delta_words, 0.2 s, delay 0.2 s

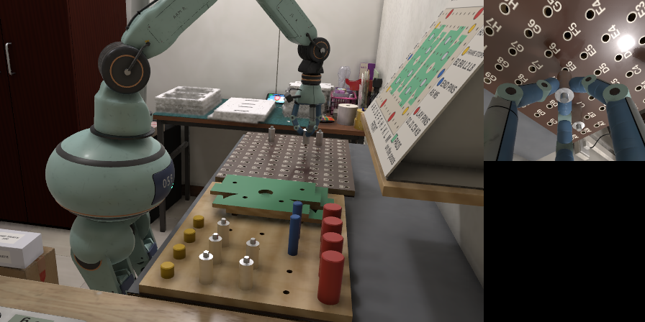R 216 347 1329, 0 100 -1, -13 1 99, 15, tips 0 -15 145, 14 7 145, -13 8 145. Base. Camera 1311, 1 32 95, 100 -3 0

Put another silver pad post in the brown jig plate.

R right 1 down 10 away 2 tipaway 0 open 6t500526484i468482472m533481473
